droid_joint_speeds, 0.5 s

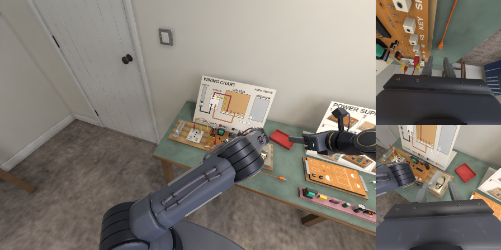R joints 52 22 54 101 -12 30 -39, 554 -235 271, 58 41 -70, 57 -82 0, 50. L joints -47 82 -39 59 -10 78 -50, 531 44 60, -4 65 -76, -99 -10 -4, 26. Torso joints 480. Base. Camera 48 27 735, 65 25 -72, 36 -93 0

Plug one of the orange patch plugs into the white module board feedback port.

[0.00, 0.00, 0.00, 0.00, 0.00, 0.00, 0.00, 0.54, -0.03, 0.09, 0.00, -0.04, -0.11, 0.03, -0.10, 0.77, 0.000, 0.000, 0.000, 0.000]
